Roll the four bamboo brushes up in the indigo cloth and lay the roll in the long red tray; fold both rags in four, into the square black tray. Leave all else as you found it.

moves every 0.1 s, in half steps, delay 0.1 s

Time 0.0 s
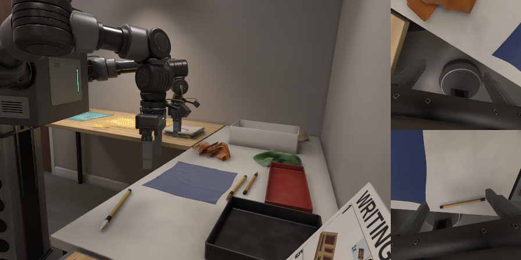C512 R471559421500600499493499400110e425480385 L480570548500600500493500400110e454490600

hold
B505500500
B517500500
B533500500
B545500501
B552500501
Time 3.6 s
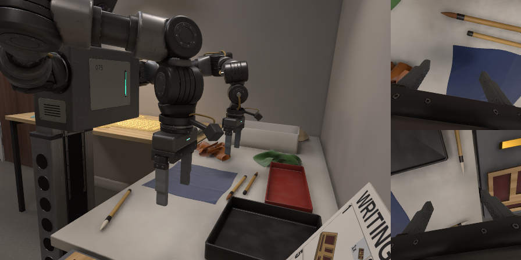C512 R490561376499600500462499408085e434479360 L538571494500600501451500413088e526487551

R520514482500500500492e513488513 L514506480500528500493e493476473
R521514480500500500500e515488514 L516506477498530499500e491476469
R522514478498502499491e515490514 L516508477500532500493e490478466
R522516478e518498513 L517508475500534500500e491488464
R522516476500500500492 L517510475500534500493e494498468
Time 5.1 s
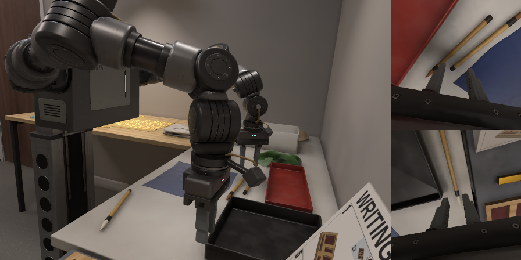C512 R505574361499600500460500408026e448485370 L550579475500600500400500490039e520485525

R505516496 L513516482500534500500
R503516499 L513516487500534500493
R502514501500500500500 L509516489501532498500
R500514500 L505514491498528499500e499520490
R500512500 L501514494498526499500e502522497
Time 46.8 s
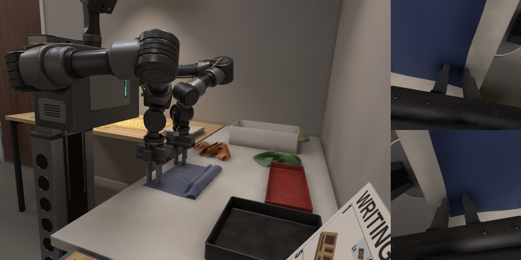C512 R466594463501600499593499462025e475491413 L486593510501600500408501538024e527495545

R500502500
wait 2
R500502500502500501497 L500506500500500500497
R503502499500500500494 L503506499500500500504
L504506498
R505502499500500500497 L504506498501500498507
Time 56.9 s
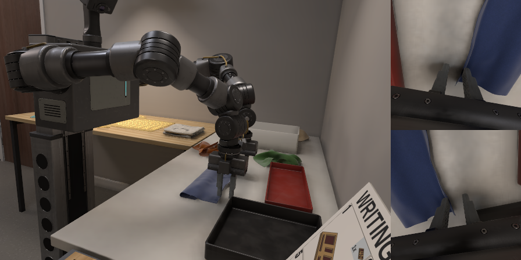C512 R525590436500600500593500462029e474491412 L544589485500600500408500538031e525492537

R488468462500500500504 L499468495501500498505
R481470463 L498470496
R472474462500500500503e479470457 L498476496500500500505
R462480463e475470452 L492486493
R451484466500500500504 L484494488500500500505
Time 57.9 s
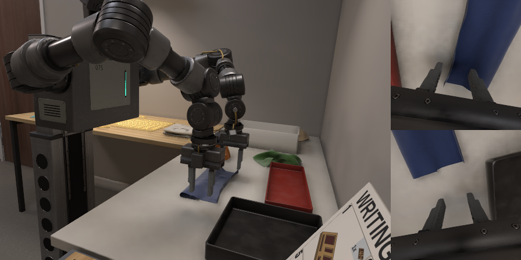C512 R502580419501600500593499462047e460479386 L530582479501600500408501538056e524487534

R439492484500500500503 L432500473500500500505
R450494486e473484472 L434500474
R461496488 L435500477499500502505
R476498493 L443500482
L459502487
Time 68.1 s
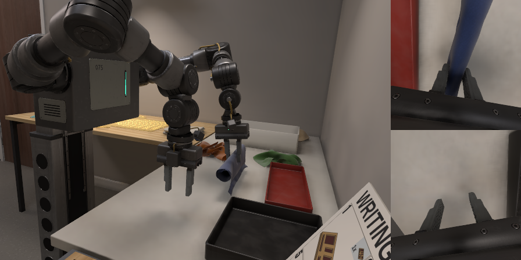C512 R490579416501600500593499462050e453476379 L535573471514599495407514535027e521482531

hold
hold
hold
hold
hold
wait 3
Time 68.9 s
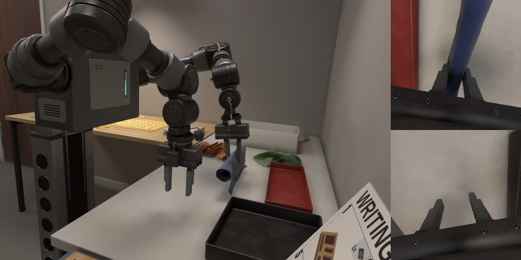C512 R490579416501600500593499462050e453476379 L535573471514599495407514535027e521482531

hold
hold
hold
hold
hold
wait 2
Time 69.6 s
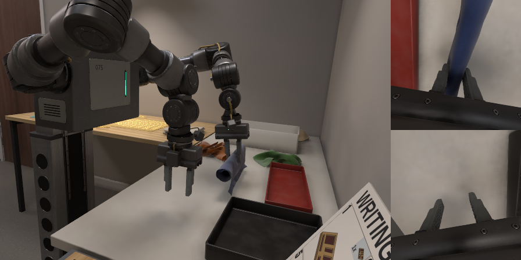C512 R490579416501600500593499462050e453476379 L535573471514599495407514535027e521482531

hold
hold
hold
hold
hold
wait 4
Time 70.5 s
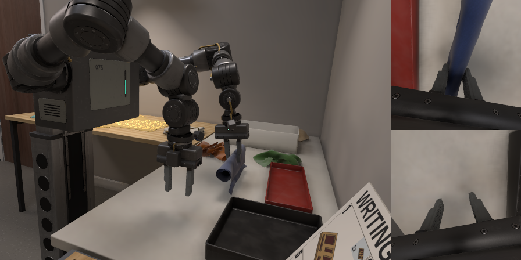C512 R490579416501600500593499462050e453476379 L535573471514599495407514535027e521482531

hold
hold
hold
hold
hold
hold
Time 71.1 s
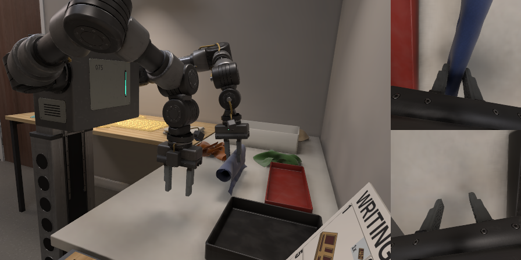C512 R490579416501600500593499462050e453476379 L535573471514599495407514535027e521482531

hold
hold
hold
hold
hold
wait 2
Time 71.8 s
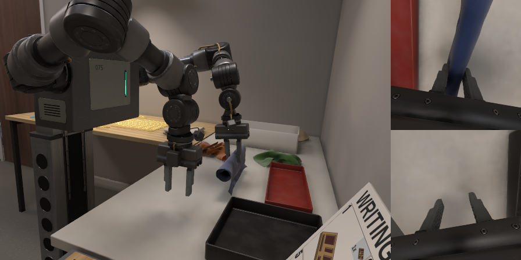C512 R490579416501600500593499462050e453476379 L535573471514599495407514535027e521482531

hold
hold
hold
hold
hold
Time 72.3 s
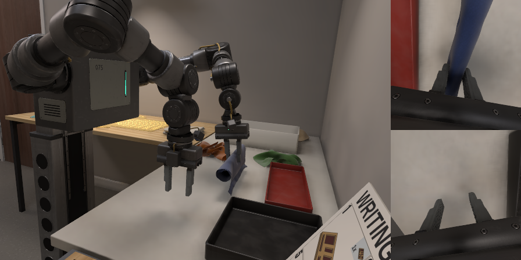C512 R490579416501600500593499462050e453476379 L535573471514599495407514535027e521482531

hold
hold
hold
hold
hold
hold
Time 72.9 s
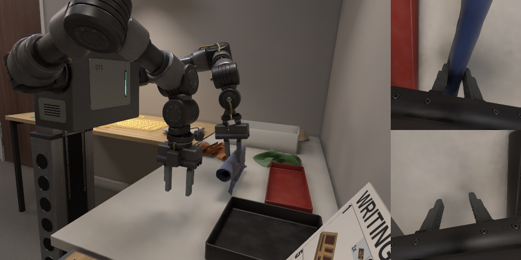C512 R490579416501600500593499462050e453476379 L535573471514599495407514535027e521482531

hold
hold
L515500498498498496500
L532500498497498493500e499496502
L545500499495500490500
L551500496494500487500
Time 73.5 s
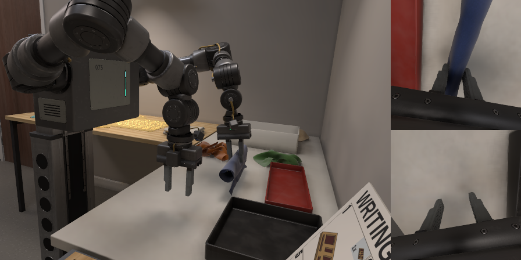C512 R490579416501600500593499462050e453476379 L539573470516598494407518534027e522481532

L558500497493498484500
L560502497493498484500
L559502498493498484500
L559502498493498484500
L557502499493500484500
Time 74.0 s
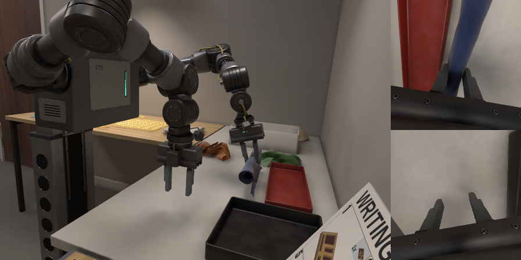C512 R490579416501600500593499462050e453476379 L555574470530595488410532531027e523484533

L555502498493500484500
L552504499493498484500e503510502
L550508498493498484500e502510504
L544510496492500486500
L540510496494500487500
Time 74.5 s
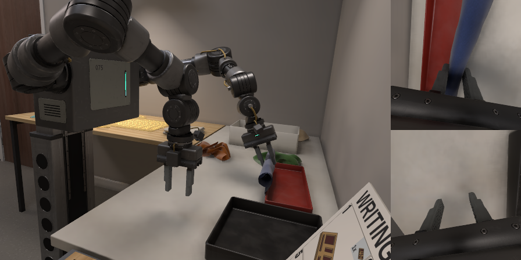C512 R490579416501600500593499462050e453476379 L569575469542589483415546528026e524488535

L535510493494500487500
L530512490494500487500
L525516489496500488500
L523518488496500491500
L521520492498500492500
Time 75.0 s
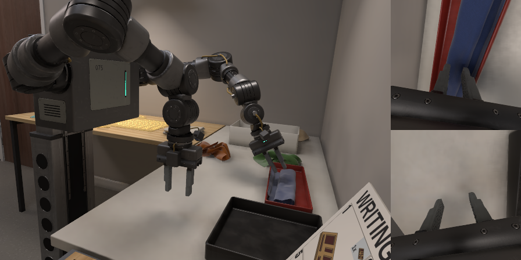C512 R490579416501600500593499462050e453476379 L577579467552583479421556526023e524493534

L520518494497500493500
L519516492
L516516493
L516516493
L513514494
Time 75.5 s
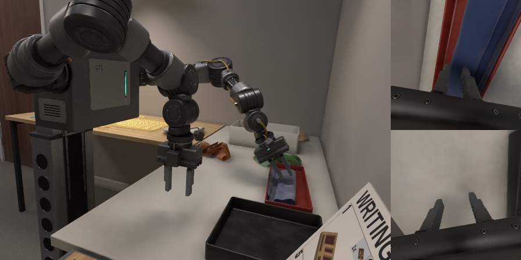C512 R490579416501600500593499462050e453476379 L582584465554581478423558525023e524498531

L512514496
L511512497
L509510496
L505510496
L504510498
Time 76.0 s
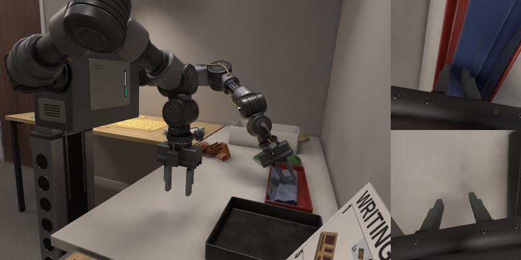C512 R490579416501600500593499462050e453476379 L585586464554581478423559525023e523501529

hold
hold
L502500501
L500494500
L501488498
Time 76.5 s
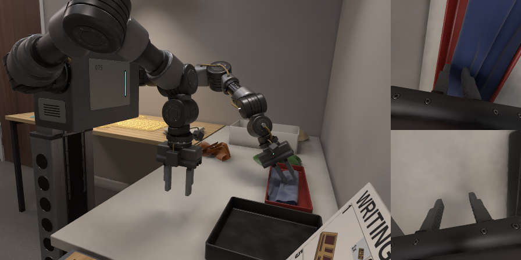C512 R490579416501600500593499462050e453476379 L585586464554581478423559525023e523501529

L501484498500500500492
L503488499
L508496498500500500486
L514502497
L518504494500500500492
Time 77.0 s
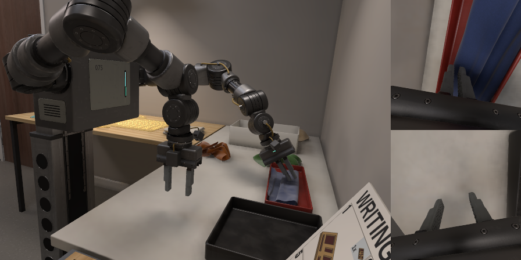C512 R490579416501600500593499462050e453476379 L587584463554581478423559525008e523501528

L513504494
L510506495
L507508497
L504512498
L503514499
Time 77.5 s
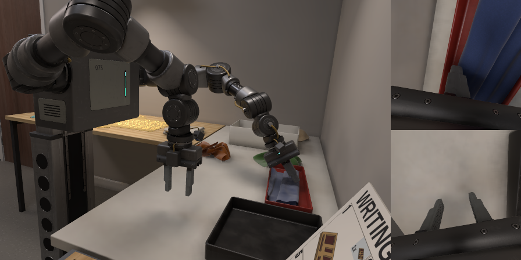C512 R490579416501600500593499462050e453476379 L590586462554581478423558525000e522504525

L500512500
hold
L499506502
L499506502
L496506502500500500500
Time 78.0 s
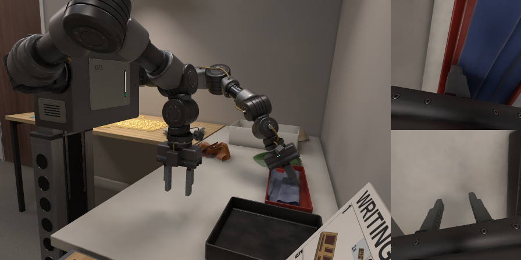C512 R490579416501600500593499462050e453476379 L590587462555581478423559525000e522505525

L493506503
L490506505
L487504506
L486504508
L486502508
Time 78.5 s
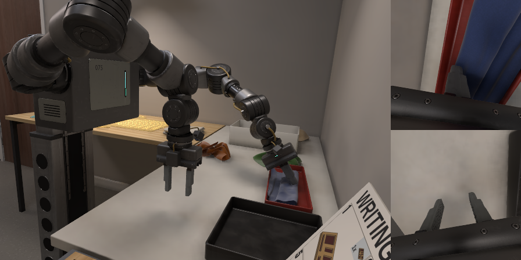C512 R490579416501600500593499462050e453476379 L588588463555581478423559525000e523504528

L484500507
L484500507
L484500507
L485500505
L486502503
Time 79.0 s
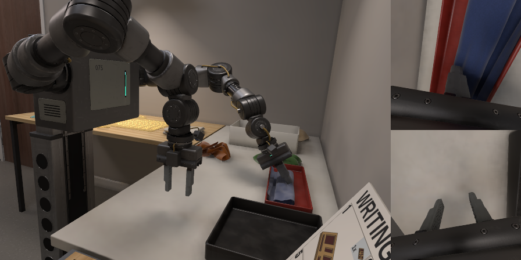C512 R490579416501600500593499462050e453476379 L584588465555581478423559525000e524502531

L489502503
L492500505
L496500502
hold
hold
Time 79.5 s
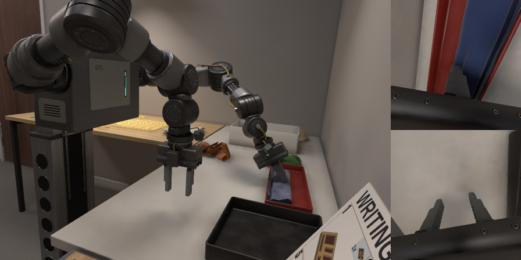C512 R490579416501600500593499462050e453476379 L582588465555581478423559525000e524502532

hold
L496502502
L493502503
L491500504
L491500504
